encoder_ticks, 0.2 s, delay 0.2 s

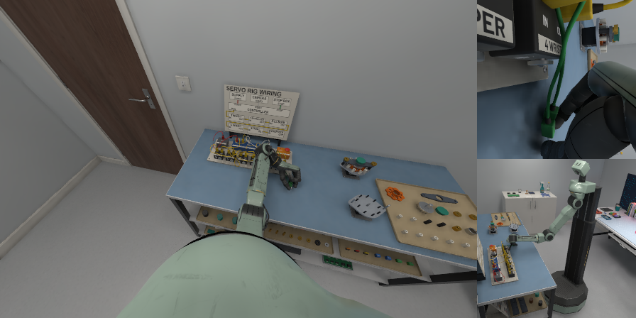R joints 21 31 67 -56 -102 33, 512 -359 18, -66 -15 -73, 19 -98 3, 7, tips 19 37 148, 21 75 150, 8 51 82, -13 49 75. Torso joints 621. Base. Head -8 50. Camera 107 -10 777, 64 -9 -76, -13 -99 0
2282,2400,2807,1407,884,2428,7,19,37,148,21,75,150,8,51,82,-13,49,75,621,0,0,2048,1961,2614

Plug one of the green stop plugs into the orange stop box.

2273,2429,2844,1393,840,2376,10,19,35,149,20,76,150,8,52,88,-13,48,79,621,0,0,2048,1963,2615
